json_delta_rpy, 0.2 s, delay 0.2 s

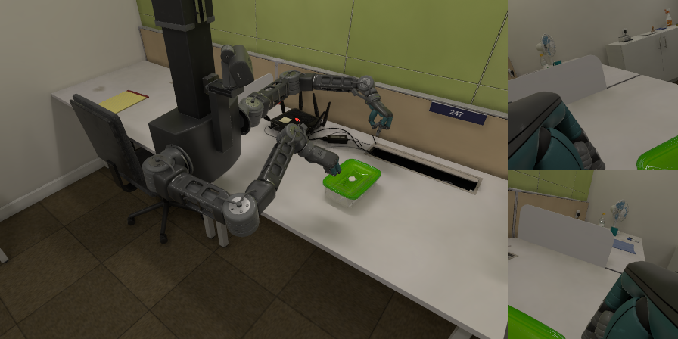R 464 191 190, 24 36 -90, 97 -2 24, 0, tips 21 44 80, 17 47 124, 6 43 74, -10 41 66. L 506 534 192, 13 -41 -90, -95 21 -24, 0, tips 21 -44 80, 18 -48 124, 6 -43 75, -10 -40 66. Base. Camera 809 -741 955, -48 63 -61, 81 59 -4

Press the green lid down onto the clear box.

{"right": {"position": {"x": -0.4, "y": 1.0, "z": -32.3}, "rotation": {"roll": 0.0, "pitch": 0.0, "yaw": -0.5}}, "left": {"position": {"x": -1.0, "y": -15.7, "z": -33.0}}}
